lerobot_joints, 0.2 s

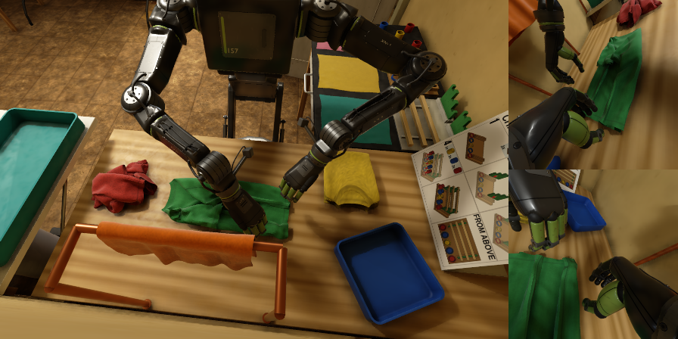R joints 72 11 -79 68 71 -54 1, 575 61 104, -1 0 -100, 58 81 -1, 35, tips 15 22 124, 21 72 125, 4 72 125, -12 73 121, -28 75 109. L joints 78 61 -96 114 71 -40 11, 452 179 95, 0 0 -100, -68 74 0, 35, tips 15 -22 124, 21 -72 125, 4 -72 125, -13 -73 121, -27 -75 110. Torso joints 440. Base. Camera 830 92 812, -51 -5 -86, -10 100 0
{"right_j1.pos": 72.2, "right_j2.pos": 11.4, "right_j3.pos": -78.6, "right_j4.pos": 68.1, "right_j5.pos": 70.8, "right_j6.pos": -53.8, "right_j7.pos": 0.6, "right_grip.pos": 37, "right_thumb_x.pos": 14.7, "right_thumb_y.pos": 21.8, "right_thumb_z.pos": 124.2, "right_index_x.pos": 20.7, "right_index_y.pos": 72.2, "right_index_z.pos": 125.2, "right_middle_x.pos": 4.0, "right_middle_y.pos": 72.3, "right_middle_z.pos": 125.1, "right_ring_x.pos": -12.4, "right_ring_y.pos": 72.9, "right_ring_z.pos": 121.4, "right_little_x.pos": -27.8, "right_little_y.pos": 74.6, "right_little_z.pos": 109.1, "left_j1.pos": 78.3, "left_j2.pos": 60.5, "left_j3.pos": -96.5, "left_j4.pos": 113.5, "left_j5.pos": 70.9, "left_j6.pos": -40.5, "left_j7.pos": 11.0, "left_grip.pos": 37, "left_thumb_x.pos": 14.9, "left_thumb_y.pos": -21.6, "left_thumb_z.pos": 124.3, "left_index_x.pos": 21.1, "left_index_y.pos": -72.0, "left_index_z.pos": 125.4, "left_middle_x.pos": 4.0, "left_middle_y.pos": -72.1, "left_middle_z.pos": 125.3, "left_ring_x.pos": -12.6, "left_ring_y.pos": -72.8, "left_ring_z.pos": 121.4, "left_little_x.pos": -27.4, "left_little_y.pos": -74.7, "left_little_z.pos": 109.6, "t1.pos": 439.8, "forward.pos": 0.0, "left.pos": 0.0, "turn_left.pos": 0.0}

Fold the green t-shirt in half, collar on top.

{"right_j1.pos": 71.5, "right_j2.pos": 3.9, "right_j3.pos": -77.9, "right_j4.pos": 58.2, "right_j5.pos": 75.5, "right_j6.pos": -52.5, "right_j7.pos": -11.4, "right_grip.pos": 37, "right_thumb_x.pos": 14.9, "right_thumb_y.pos": 21.4, "right_thumb_z.pos": 124.2, "right_index_x.pos": 20.7, "right_index_y.pos": 71.6, "right_index_z.pos": 125.2, "right_middle_x.pos": 4.0, "right_middle_y.pos": 72.4, "right_middle_z.pos": 125.1, "right_ring_x.pos": -12.3, "right_ring_y.pos": 72.3, "right_ring_z.pos": 121.4, "right_little_x.pos": -27.7, "right_little_y.pos": 74.0, "right_little_z.pos": 109.1, "left_j1.pos": 79.0, "left_j2.pos": 59.8, "left_j3.pos": -98.9, "left_j4.pos": 111.3, "left_j5.pos": 78.7, "left_j6.pos": -37.9, "left_j7.pos": -1.5, "left_grip.pos": 37, "left_thumb_x.pos": 15.1, "left_thumb_y.pos": -21.9, "left_thumb_z.pos": 124.3, "left_index_x.pos": 21.1, "left_index_y.pos": -71.4, "left_index_z.pos": 125.4, "left_middle_x.pos": 4.1, "left_middle_y.pos": -71.5, "left_middle_z.pos": 125.3, "left_ring_x.pos": -12.6, "left_ring_y.pos": -72.8, "left_ring_z.pos": 121.4, "left_little_x.pos": -27.3, "left_little_y.pos": -74.3, "left_little_z.pos": 109.5, "t1.pos": 438.3, "forward.pos": 0.1, "left.pos": 0.0, "turn_left.pos": 0.0}
